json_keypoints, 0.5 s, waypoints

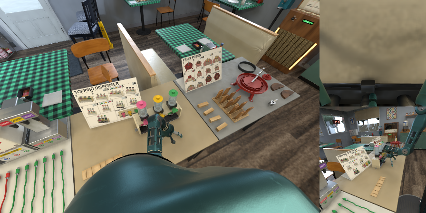R 375 -206 14, 2 0 -100, 49 87 1, 148, tips 0 -109 135, 94 54 138, -95 55 137. Base. Head -25 55. Camera 95 -31 847, 52 -24 -82, -42 -91 0
{"arm": {"points": [372.1, -206.3, 134.0, 333.9, -279.7, 13.2, 415.5, -133.1, 14.9], "thumb": [0.0, -108.8, 134.7], "index": [94.0, 54.3, 137.6], "middle": [-95.3, 55.0, 137.0]}, "base": [0.0, 0.0, 0.000], "head": [-0.438, 0.959]}

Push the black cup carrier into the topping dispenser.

{"arm": {"points": [369.1, -205.0, 134.0, 330.8, -278.3, 13.2, 412.4, -131.7, 14.9], "thumb": [0.0, -108.7, 135.1], "index": [93.9, 54.9, 137.7], "middle": [-95.3, 54.9, 137.1]}, "base": [0.1, 0.0, 0.000]}
